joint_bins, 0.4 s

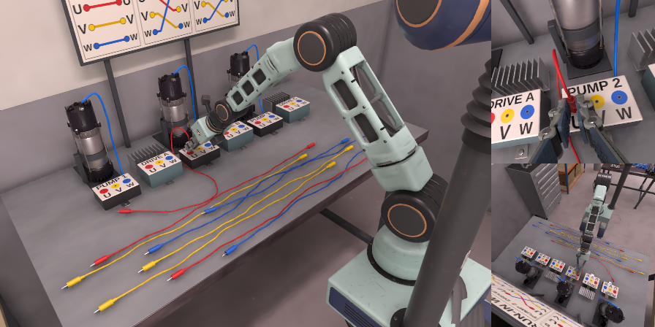R joints -8 35 -2 100 0 0 4, 730 84 77, 71 8 -70, 8 -100 -3, 11. Torso joints 244. Base. Camera -204 596 715, 65 -51 -56, -63 -77 -4

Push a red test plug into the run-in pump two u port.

127 122 127 131 128 121 128 0 128 128 128 128
